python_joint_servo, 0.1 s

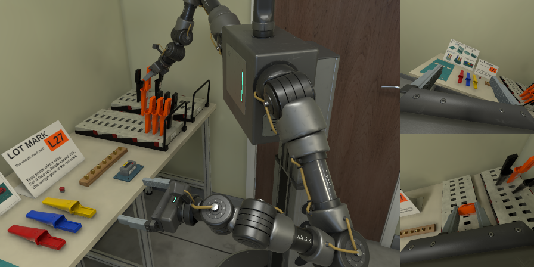R joints -14 125 -50 125 13 -39 -45, 388 -660 286, 63 -43 -65, -56 -83 0, 35. L joints -13 37 29 133 -45 -4 -111, 468 337 336, 84 -53 -7, -51 -84 16, 110. Torso joints 837. Base. Camera 419 1010 871, -14 -86 -49, -98 18 -4
right.servo_j([-0.252, 2.177, -0.873, 2.186, 0.235, -0.684, -0.783])
right.gripper.move(0.035)
left.servo_j([-0.233, 0.652, 0.506, 2.322, -0.790, -0.078, -1.935])
left.gripper.move(0.110)
torso.move(0.837)
base.move(0.000, 0.000, 0.000)

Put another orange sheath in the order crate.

right.servo_j([-0.420, 2.237, -0.634, 2.316, 0.102, -0.859, -0.615])
right.gripper.move(0.000)
left.servo_j([-0.232, 0.652, 0.504, 2.318, -0.790, -0.076, -1.938])
